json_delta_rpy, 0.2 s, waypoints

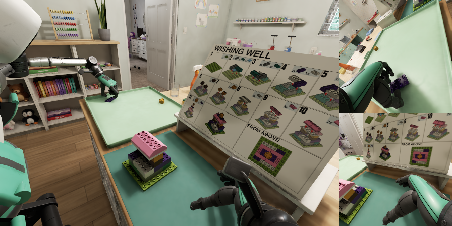R 463 -292 63, 0 70 -72, 100 0 0, 96, tips 15 -12 123, 21 106 124, 4 106 125, -13 107 122, -28 104 102. L 570 467 17, 0 0 -100, -49 87 0, 26, tips 16 -19 107, 16 -75 108, 6 -44 74, -9 -40 66, -21 -39 60. Camera 222 -382 393, 63 62 -48, 72 -70 4

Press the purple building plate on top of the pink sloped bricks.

{"right": {"position": {"x": -0.1, "y": -0.1, "z": 0.0}}, "left": {"position": {"x": -2.8, "y": -0.5, "z": -6.4}, "rotation": {"roll": -0.5, "pitch": 0.0, "yaw": 0.5}, "thumb": {"thumb_x": 0.1, "thumb_y": 0.5, "thumb_z": 0.2}, "index": {"index_x": -0.1, "index_y": -0.1, "index_z": 0.0}, "middle": {"middle_x": 0.0, "middle_y": 0.0, "middle_z": 0.3}, "ring": {"ring_x": 0.0, "ring_y": 0.0, "ring_z": 0.1}, "little": {"little_x": -0.4, "little_y": -0.4, "little_z": -0.6}}}
